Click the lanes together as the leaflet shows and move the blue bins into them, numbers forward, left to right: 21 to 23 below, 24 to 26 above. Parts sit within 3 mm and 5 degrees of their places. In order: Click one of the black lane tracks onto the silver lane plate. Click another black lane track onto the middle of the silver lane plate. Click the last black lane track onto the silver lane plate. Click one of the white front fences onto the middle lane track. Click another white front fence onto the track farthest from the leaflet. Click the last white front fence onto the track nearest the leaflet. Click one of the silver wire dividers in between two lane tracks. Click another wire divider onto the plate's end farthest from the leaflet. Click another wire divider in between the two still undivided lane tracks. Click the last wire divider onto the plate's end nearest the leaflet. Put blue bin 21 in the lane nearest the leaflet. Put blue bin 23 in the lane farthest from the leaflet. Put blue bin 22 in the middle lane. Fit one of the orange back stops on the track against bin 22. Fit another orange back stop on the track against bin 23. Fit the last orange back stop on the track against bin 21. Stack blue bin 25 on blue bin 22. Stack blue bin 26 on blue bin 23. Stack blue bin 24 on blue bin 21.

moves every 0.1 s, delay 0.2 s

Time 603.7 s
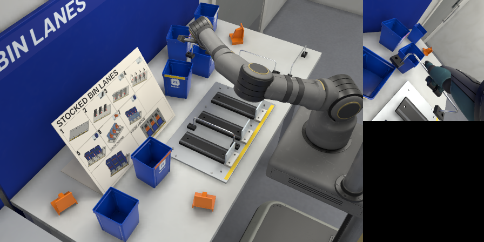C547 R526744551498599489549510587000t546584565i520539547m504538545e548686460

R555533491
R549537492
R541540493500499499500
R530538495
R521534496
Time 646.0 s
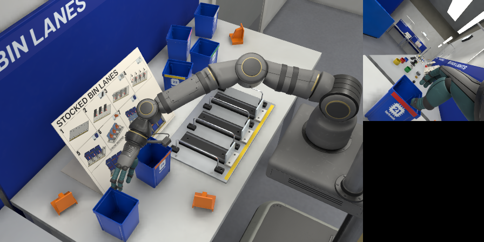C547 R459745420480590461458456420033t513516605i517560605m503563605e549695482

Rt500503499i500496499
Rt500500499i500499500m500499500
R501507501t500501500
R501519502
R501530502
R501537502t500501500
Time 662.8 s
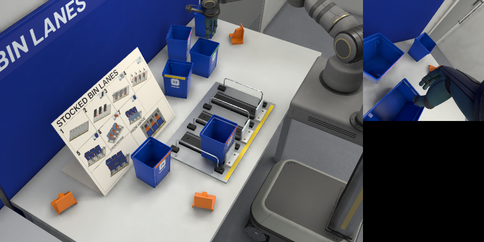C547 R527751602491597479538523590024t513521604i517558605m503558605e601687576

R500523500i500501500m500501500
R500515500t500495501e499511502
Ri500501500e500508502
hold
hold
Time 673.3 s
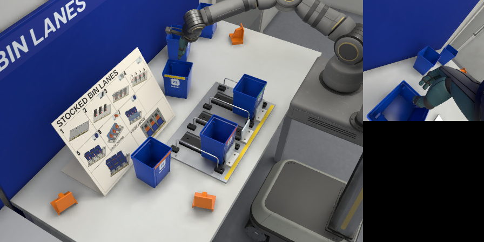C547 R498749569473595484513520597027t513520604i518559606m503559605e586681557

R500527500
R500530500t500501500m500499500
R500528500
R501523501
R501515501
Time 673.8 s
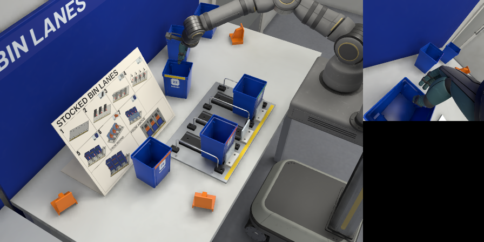C547 R498756569472595484513521597025t513520605i518558606m503558605e585684557

hold
hold
R500500500
hold
hold
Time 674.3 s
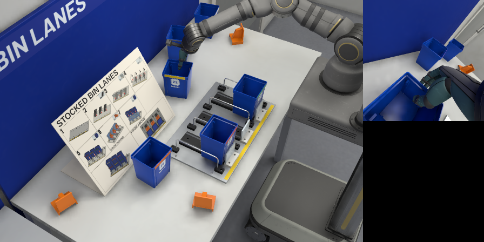C547 R498762569472595484513520597024t513521604i518558606m503558605e584686557

Rt500505500i500494500m500495500
hold
Ri500493500m500495500
Rt500504500i500493500m500494500
Rt500504500i500493500m500495500
Rt500504500i500493499m500494500
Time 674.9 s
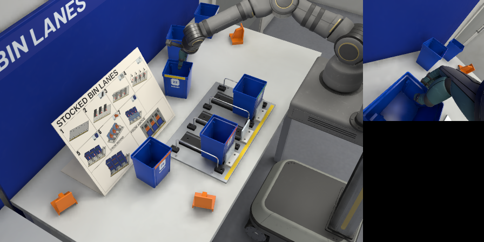C547 R498762569472595484513520597014t513525604i518552606m503553605e584686557

Rt500504500i500493499m500494500
Rt500504500m500494500
Rt500504500m500495500
Rt500501499m500499499
Rt501512495i499492496m500497497
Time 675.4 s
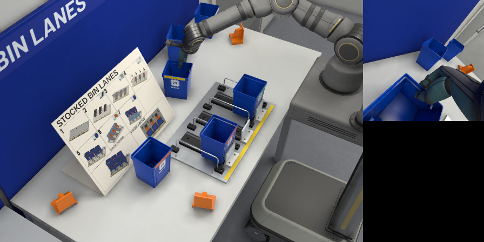C547 R498762569472595484513520597001t513530605i518543606m503544606e584686557

Rt502523489i498484492m501493495
Rt504530484i497480489m501491494
hold
R501496501t504528485i498482490
R501489501m498491495
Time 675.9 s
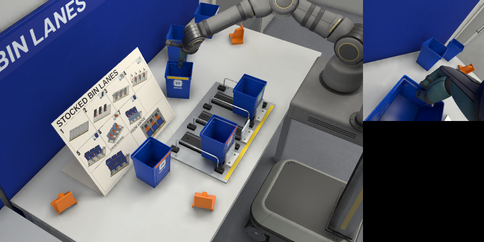C547 R498762569472595484513520597000t513532604i518541605m505543604e584686557

R501481500
R501473500t505528485
R500473500
R500481501499499500500
hold
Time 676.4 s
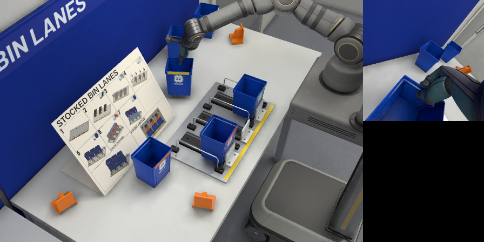C547 R498756569472595484513520597000t512532604i518541605m502542604e585684557

hold
hold
hold
R502487495500498500500e504494503
R505475488501494500500e509484503
R509464475501488501500e516473504
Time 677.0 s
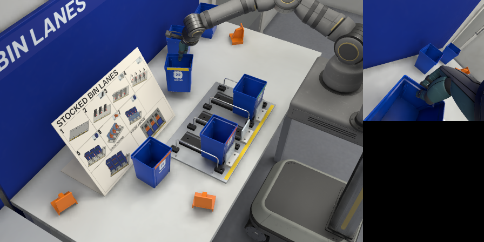C547 R498753569473595483512521597000t512532604i517541605m502542604e586682557

R514460463501482501500
R518462453501476501500
R522466447502473500500
R526472444502471500500
R529477443502470501500e527469499
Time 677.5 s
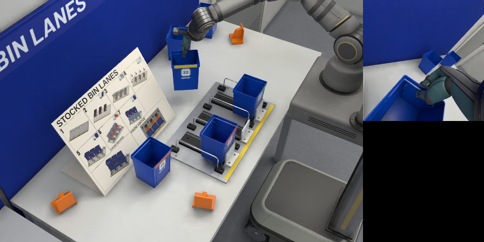C547 R502739556475595479492519598000t512532604i517541605m502542604e592672558

R532484443501470501500e527474500
R534491444501469501500
R536499446501469501500
R538507447501469501500
R540516450500470501500e517488500
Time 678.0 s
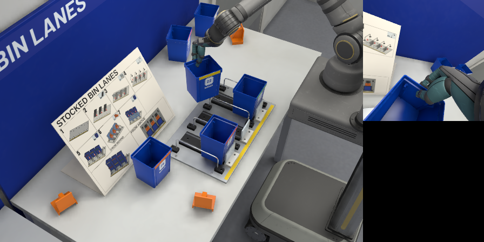C547 R514732533483595474453516587000t512532604i517541605m502542604e602659557

R541524453500471501500e511493501
R538534460500475501500e503499502
R533541467500479501500e494504501
R524544477499485501500e486510501
R515541486499491500500e483514502
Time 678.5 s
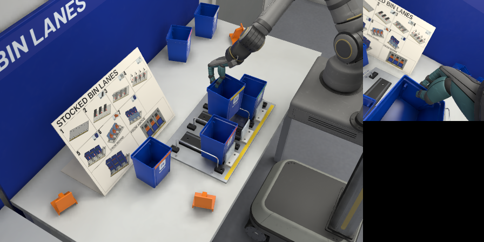C547 R529741514492595471423513562000t512532604i517541605m502542604e609654556

R508529494
R504515498500498500500
R502505500500499500500
hold
hold
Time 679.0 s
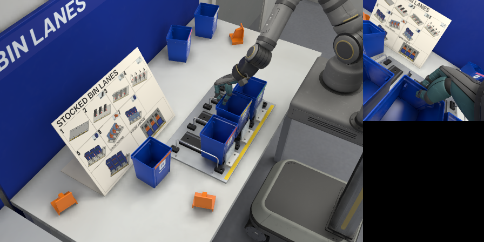C547 R535753509495595470416513553000t512532604i517541605m502542604e604658556

hold
hold
hold
R499499502
hold
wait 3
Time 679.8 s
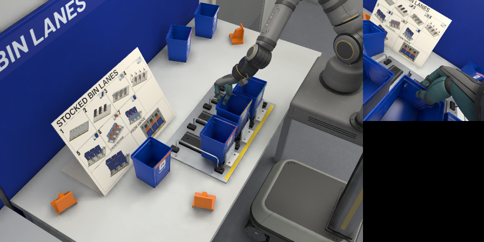C547 R534753509495595470416513553000t512532604i517541605m502542604e603658557

R503503499
R505506498501499499500
R505507498
hold
R502504500
R501504501
R501505501
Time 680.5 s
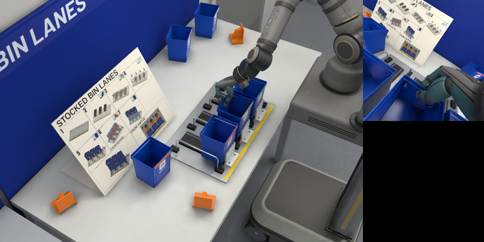C547 R536755509496595471416513553000t512532604i517541605m502542604e602659556

R500504501
hold
hold
hold
hold
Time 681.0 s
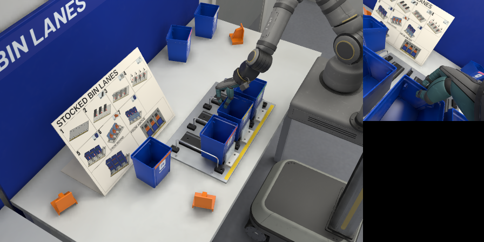C547 R536757509496595471416513553000t512532604i517541605m502542604e601660557

Rt504528485m503491495
Rt502515494i499490496m502495498
Rt501500500i500499500m500499500
Rt500499500i500501500m500501500
Rt500499500i500502500m499502500
Rt500499500i500503500m499503500
Rt500498500i500503500m499503500
Rt500491500i500511500m500510500
Rt500486500i500516500m500513500
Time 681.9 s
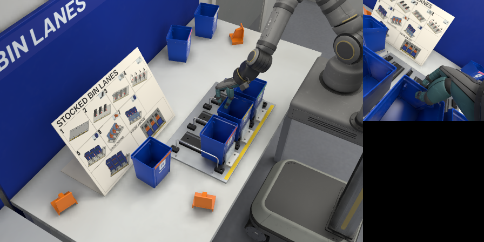C547 R536757509496595470416513553001t512530604i518543605m501544604e601660557

Rt500489500i500515500m501513501
Ri500510500m501510501
Rm502506501
Rt501500500
hold
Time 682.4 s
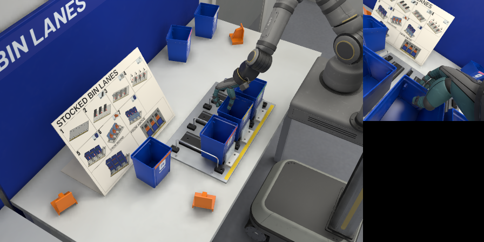C547 R536757509496595470416513553029t512517604i518560605m501559605e601660557

hold
R500492500
R500477498
R498465488500498501500
R494458471500496502500
R490461454500494503500e495493482
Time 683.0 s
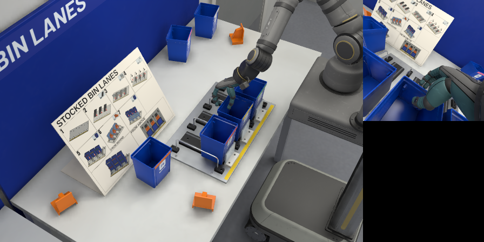C547 R536755508496595470416513553032t513517604i518561605m503562605e603659556

R487468439500493503500e482501478
R485476431500492503500e472508474
R484483427499491504500e467513468
R484490425499491504500e464518464
R484497424499491504500e464522460
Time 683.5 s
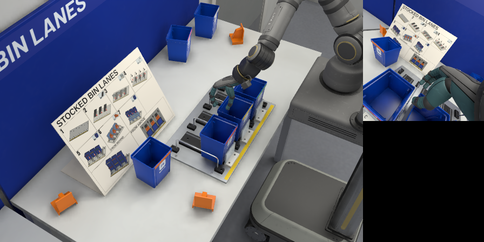C547 R532741491495595471412510546032t513517604i518561605m503562605e601656549

R484505425499491504500e465527456
R484512426499491505500e467531453
R485519427499491505500
R485525429499491505500
R486531432498491504500
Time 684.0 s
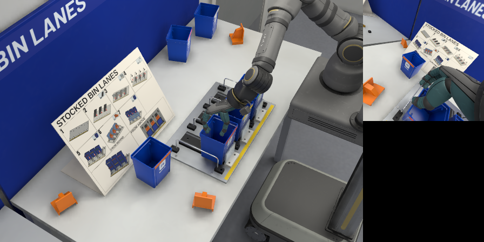C547 R525740461495595469406506535032t513517604i518561605m503562605e586665533

R486536437498492504500
R489539448498493504500
R492541464
R495534479499497502500
R497522491
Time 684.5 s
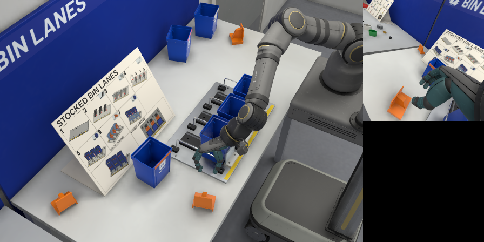C547 R519752434494594467403502524032t513517604i518561605m503562605e578680512

hold
hold
hold
hold
R500509502500500501500e498508500
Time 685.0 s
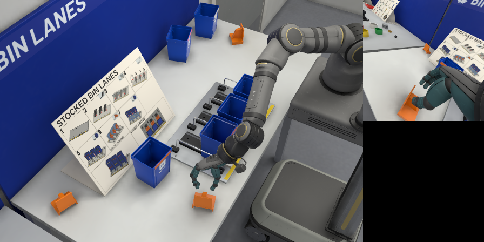C547 R517761428493594467402501521032t513517604i518561605m503562605e578687507

R500519502
R500529502
R500531501
R500529501
R500524501
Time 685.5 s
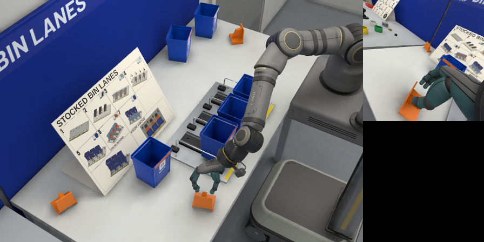C547 R517767428493594467402500521032t513517604i518561605m503562605e577690506

R500516501
hold
hold
hold
hold
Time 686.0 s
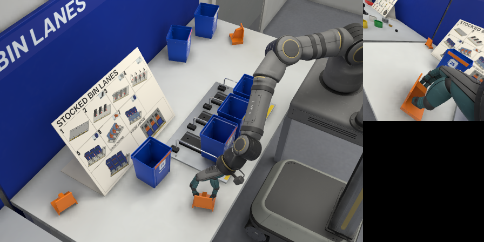C547 R517775428492594467402500521032t513517604i518561605m503562605e577695504

Rt500502500i500498500m500497500
Rt500505500i500496500m500495500
hold
Ri500496500m500495500
Rt500503500i500496500m500495500
Rt500503500i500496500m500495500
Rt500503500i500496500m500495500
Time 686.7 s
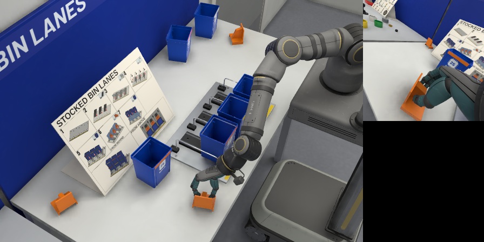C547 R517775428492594467402500521023t513522604i518557605m503557605e577696504

Rt500503500i500496500m500495500
Rt500503500i500496500m500495500
Rt500503500i500496500
R500498501t500499500i500496500m500499499
R500493501t500506498i500497499m501497498
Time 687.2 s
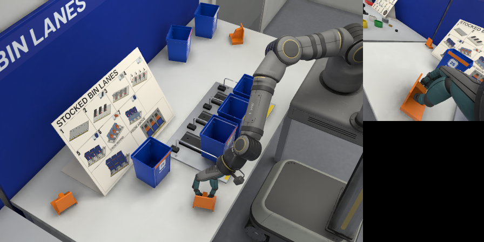C547 R517775428492594467402500521013t513525604i518552605m503550606e577696504

R500486501t501514495i499493497m501495497
R500476501t502521492i499490495m501494497
R500471501t502519493m500494497
R501477501t501518494m500493498
Ri500489496m500493497
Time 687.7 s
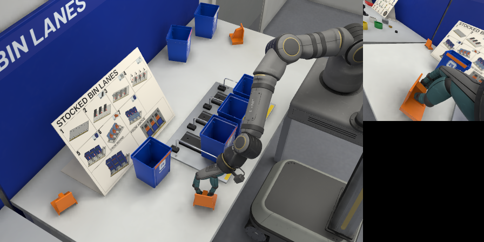C547 R517772428492594467402500521009t513527604i517549605m504549605e577693505

R500494501
hold
hold
hold
R497486502499498500500
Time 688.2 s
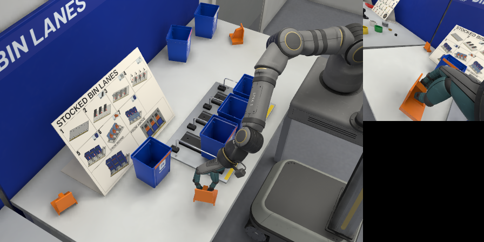C547 R517766428492594467402500521009t513527604i518549605m503549605e577690506

R492472504499496500500e499490511
R482457507500492500500e499487517
R472451512500487500500
R461449519500482501500
R455452526500478501500
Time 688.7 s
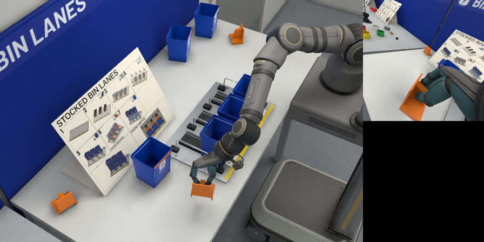C547 R514758429494594466401500516009t513527604i518549605m503548605e577687508

R454456536500475501500
R458462545500473501500
R466468555500471502500
R475472562499471502500e495519544
R488479567499471502500e498519549
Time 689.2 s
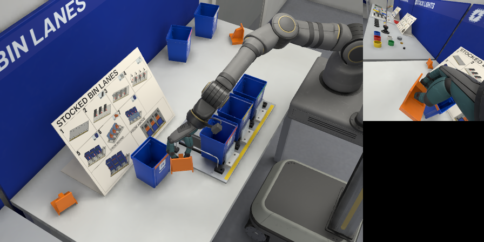C547 R498740441505594466401500485009t513527604i518549605m503548605e575687519

R499484570499472501500e502519551
R511491570500473501500
R520497569500475501500
R528504566500476501500
R534509563500477501500
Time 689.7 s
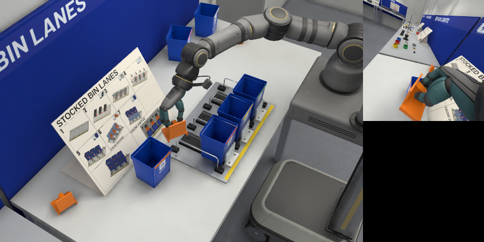C547 R495733468515594469414497449009t513527604i518549605m503548605e575694538

R539514559500479500500e522519550
R543520556500480500500
R545525552500481500500
R546530548500482500500
R545537544500483499500e530526534
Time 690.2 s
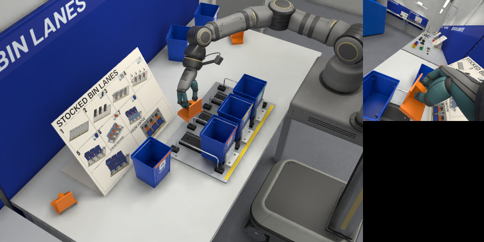C547 R509738492521594474432495427009t513527604i518549605m503548605e583700560

R543544539501485499500e528527528
R537550532501487499500e525528521
R530554524501490499500e521528514
R521552516500493499500
R513546510
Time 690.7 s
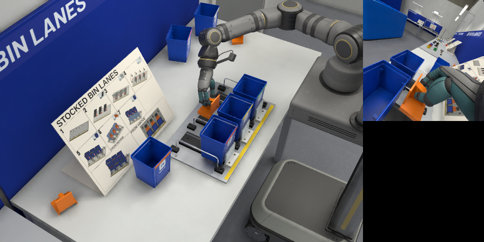C547 R526754508526594479448495415009t513527604i518549605m503548605e595710574

R507531505
R503517502501499500500
hold
hold
hold
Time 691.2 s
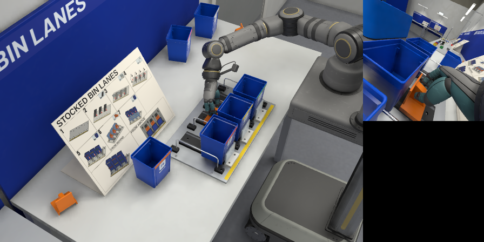C547 R530768512527594480452495412009t513527604i518549605m503548605e599717575

hold
R501500496504500497500
R502501492507501495500
R501503491509501494500
R500505493509501495500
R500505497
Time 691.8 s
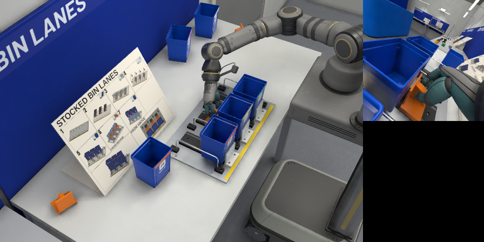C547 R530769510530594485452501412009t513527604i518549605m503548605e598716574

R500503500
R501502502
R502501504
R503502505496500502500
R503503506492500505500e514515509
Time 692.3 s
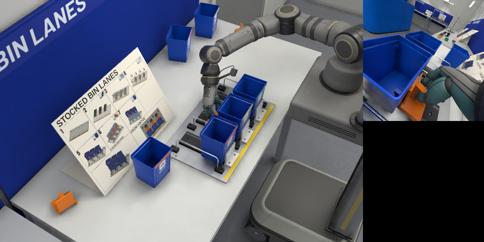C547 R531770509534594491452509413009t513527604i518549605m503548605e594713572

R503504505491500505500e515520508
R502505504492500505500e512516506
R501505502e507508503
R501504501e503501502
Re500498501
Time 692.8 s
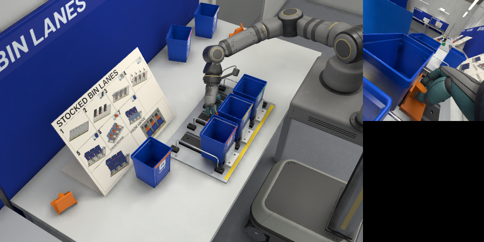C547 R531772511529594482452498412009t513527604i518549605m503548605e599718575

hold
hold
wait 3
Rt501514495i499492497m500495498
Rt500505499i500497499m500498499
Rt500499500i500501500m500501500
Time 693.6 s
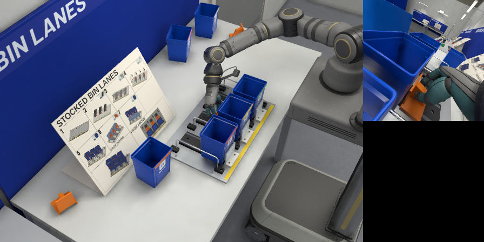C547 R531773511528594481452497413010t513526604i518549605m503549605e599718575

Rt500499500i500501500m500501500
Rt500498500i500502500m500502500
Rt500498500i500502500m500503500
Rt500494500i500506500m500508500
Rt500491500i500510500m500511500
R500500501t500493500
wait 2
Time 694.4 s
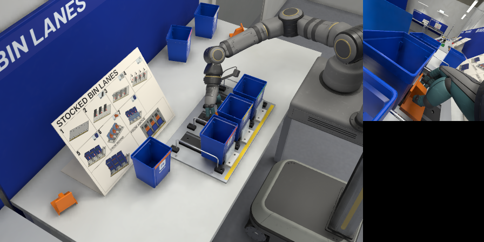C547 R531773511528594481452497412026t513519604i518557605m503558605e599718575

hold
R500497500
R501484501
R502469506500503501500
R505459521501511502500
R510458539503521504500e541473530
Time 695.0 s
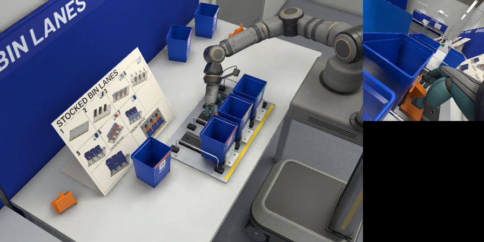C547 R531771511528594481452497413032t513517604i518561605m503562605e599718575

R514463554505529506500
R517470563506534507500
R517476567507536506500e568464524
R518479568508537505500e565462515
R517481568509537504500e560460507
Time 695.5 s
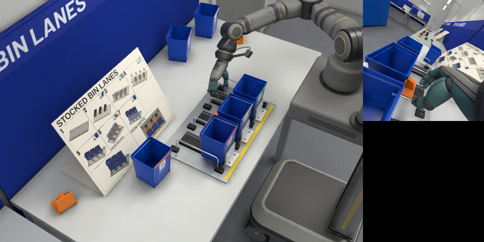C547 R535756528514597480426497433032t513517604i518561605m503562605e615707586

R517483567510537504500e555457500
R517485567510536503500
R516487567510537502500
R516489567510537501500e530457485
R515491566510537500500e522461484
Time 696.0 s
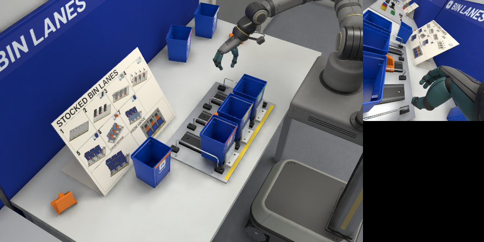C547 R542749555500599489403498477032t513517604i518561605m503562605e639691589

R515493567510537499500e514468485
R514495567510537498500e506474487
R514497567510537496500e498480490
R514499568510538495500e491486494
R513502568510538494500e484490497
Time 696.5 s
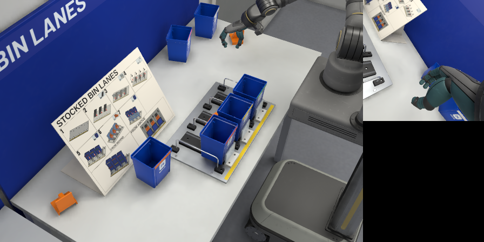C547 R548746582499600503404499528032t513517604i518561605m503562605e649676583

R513504568509538494500e479496500
R512506568509538493500e474501503
R513508569508538492500e469507505
R513510569507537491500e464513507
R513512568506537490500e461519507
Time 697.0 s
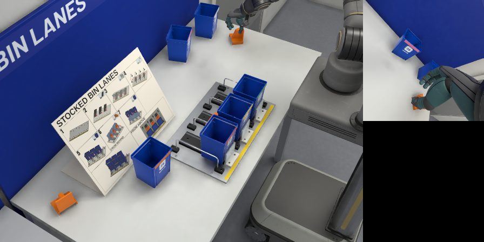C547 R554748610512599512430500572032t513517604i518561605m503562605e643672582

R512516566505536490500e457527507
R511520562504534490500e455533506
R509528549502527492500e460536505
R507532533501519494500
R504527517
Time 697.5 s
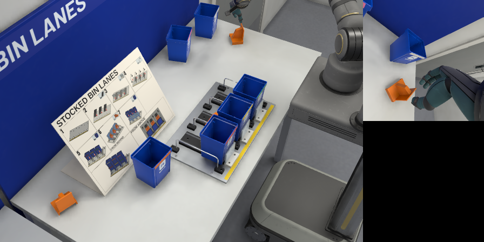C547 R560753637529595508473500596032t513517604i518561605m503562605e628680585

R502516507501505498500
R500507502
hold
hold
hold
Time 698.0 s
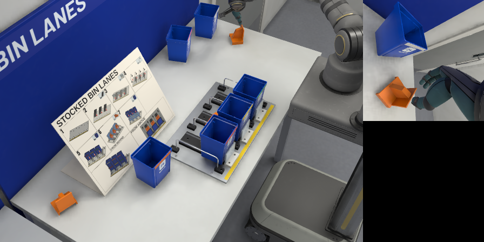C547 R562761643534594505486500599032t513517604i518561605m503562605e620688586

hold
hold
R500500499
hold
R500500499
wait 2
R499510499
R499520498
R499529498
